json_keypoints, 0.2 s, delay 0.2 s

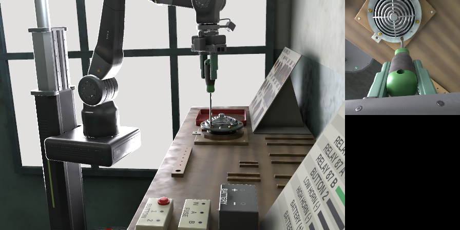R 543 -113 219, 1 0 -100, 85 -52 1, 31. Base. Camera 893 -1253 378, -38 90 -23, 92 38 -4
{"arm": {"points": [541.7, -112.3, 339.2, 520.9, -99.2, 219.0, 564.6, -126.2, 219.4]}, "base": [0.0, 0.0, 0.000]}

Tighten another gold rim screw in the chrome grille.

{"arm": {"points": [538.5, -109.5, 333.9, 536.6, -88.7, 213.9, 542.0, -129.8, 213.8]}, "base": [0.0, -0.1, 0.000]}
